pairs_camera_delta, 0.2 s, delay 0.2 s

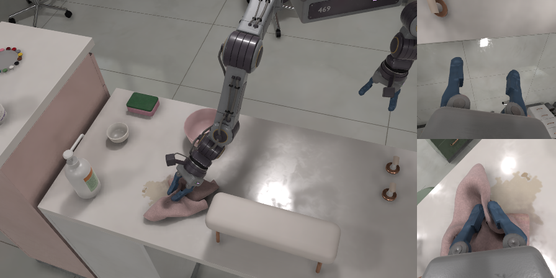R -96 155 1181, -58 77 27, -56 -62 55, 5. L 461 -111 1147, -9 63 77, -79 -52 33, 72. Base. Camera 1804, -9 -61 -79

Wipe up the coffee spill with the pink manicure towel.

R: position x=-8 y=-31 z=+28 rotation rx=+0.7 ry=+3.2 rz=+3.9 grip=-5 | L: position x=+0 y=+0 z=+0 | base forward=+0 left=+0 turn_left=+0.0
